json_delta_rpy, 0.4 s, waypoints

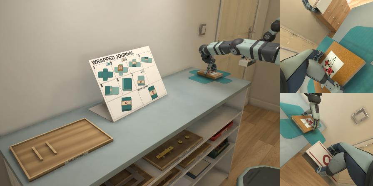R 452 -190 977, 0 0 -100, 100 0 0, 45, tips 12 9 104, 17 71 105, 3 62 105, -10 65 102. L 622 -15 883, 3 2 -100, 6 100 2, 81, tips 13 19 99, 18 -94 101, 3 -93 104, -11 -93 102. Base. Camera -174 1372 1397, 68 -61 -40, -67 -75 0

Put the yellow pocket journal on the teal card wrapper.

{"right": {"position": {"x": -0.1, "y": 0.0, "z": 0.1}, "grip": 0.37, "thumb": {"thumb_x": -0.5, "thumb_y": 6.1, "thumb_z": -0.2}, "index": {"index_x": -0.1, "index_y": -1.9, "index_z": 0.1}, "middle": {"middle_x": 0.2, "middle_y": -2.8, "middle_z": -0.2}, "ring": {"ring_x": 0.1, "ring_y": -0.8, "ring_z": 0.0}}, "left": {"position": {"x": -1.2, "y": 0.9, "z": 1.0}, "thumb": {"thumb_x": -4.9, "thumb_y": -21.0, "thumb_z": 5.0}, "index": {"index_x": 0.6, "index_y": 9.1, "index_z": 3.0}, "middle": {"middle_x": 0.0, "middle_y": 10.8, "middle_z": 1.4}, "ring": {"ring_x": 1.0, "ring_y": 10.1, "ring_z": 3.0}}, "base": {"forward": 0.0, "left": -0.2, "turn_left": 0.0}}
